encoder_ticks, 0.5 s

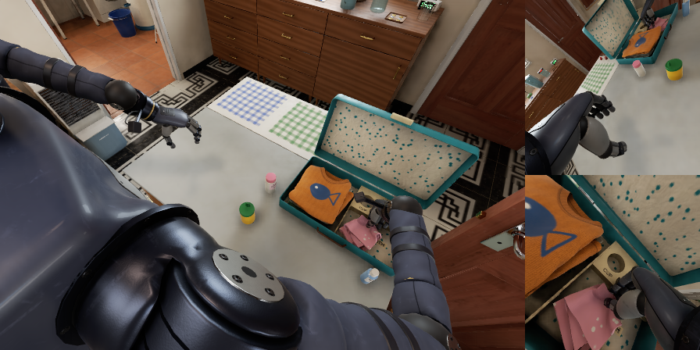R joints 30 45 -45 71 52 -50 7, 546 -369 36, -22 -4 -97, 96 15 -23, 0, tips 19 43 123, 20 60 127, 2 54 126, -12 48 122, -27 51 109. L joints 79 82 -115 132 42 -32 34, 377 256 202, 0 0 -100, -80 59 0, 61, tips 15 -9 125, 21 -85 125, 4 -86 126, -12 -85 122, -27 -88 109. Torso joints 832. Base. Camera 87 -258 765, 47 33 -82, 57 -82 -1
2386,2562,1536,2852,2638,1480,2127,0,19,43,123,20,60,127,2,54,126,-12,48,122,-27,51,109,2951,2985,744,3549,2522,1681,2439,61,15,-9,125,21,-85,125,4,-86,126,-12,-85,122,-27,-88,109,832,0,0,2048

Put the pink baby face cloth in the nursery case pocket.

2373,2572,1542,2872,2636,1497,2134,24,14,26,124,21,65,125,4,67,125,-12,65,122,-27,66,109,2952,2986,744,3548,2526,1682,2435,62,15,-9,125,21,-85,125,4,-86,126,-12,-85,122,-27,-87,109,832,0,0,2048
